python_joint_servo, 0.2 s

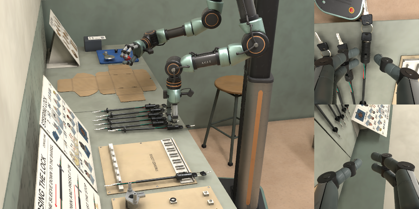R joints 0 0 74 86 -60 -108, 507 -40 198, 47 86 -20, -1 24 97, 16, tips 0 -17 145, 12 16 147, -12 16 146. L joints -25 9 102 8 -76 -76, 263 284 44, 0 0 -100, -20 98 0, 27, tips 0 22 146, 12 -21 146, -12 -22 146. Torso joints 931. Base. Camera 213 1824 804, 7 -91 -41, -100 -8 1
right.servo_j([0.003, 0.008, 1.295, 1.497, -1.044, -1.894])
right.gripper.move(0.016)
right.move_thumb(0.000, -0.017, 0.145)
right.move_index(0.012, 0.016, 0.147)
right.move_middle(-0.012, 0.016, 0.146)
left.servo_j([-0.441, 0.160, 1.777, 0.144, -1.334, -1.332])
left.gripper.move(0.027)
left.move_thumb(0.000, 0.022, 0.146)
left.move_index(0.012, -0.021, 0.146)
left.move_middle(-0.012, -0.022, 0.146)
torso.move(0.931)
base.move(0.000, 0.000, 0.000)

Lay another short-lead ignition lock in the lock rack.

right.move_middle(-0.012, 0.016, 0.147)
left.servo_j([-0.422, 0.149, 1.705, 0.138, -1.282, -1.344])
left.gripper.move(0.026)
left.move_thumb(0.000, 0.021, 0.146)
